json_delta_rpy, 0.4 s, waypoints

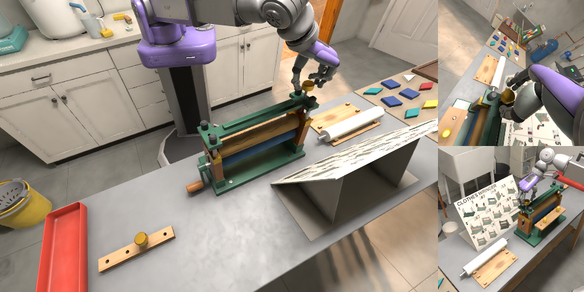R 522 473 272, 0 0 -100, -17 98 0, 46, tips 15 16 122, 24 78 123, 6 78 123, -8 32 78, -18 32 70. Base. Camera 991 240 586, -65 -4 -76, 2 100 -7

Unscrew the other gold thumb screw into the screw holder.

{"arm": {"position": {"x": -0.7, "y": -1.2, "z": -1.0}, "rotation": {"roll": -0.3, "pitch": -0.2, "yaw": -25.2}, "thumb": {"thumb_x": 0.2, "thumb_y": -0.3, "thumb_z": 0.0}, "index": {"index_x": 0.0, "index_y": -0.2, "index_z": 0.0}, "middle": {"middle_x": 0.0, "middle_y": -0.1, "middle_z": 0.0}, "ring": {"ring_x": -0.1, "ring_y": -0.2, "ring_z": -0.7}, "little": {"little_x": 0.3, "little_y": 0.1, "little_z": 0.4}}}
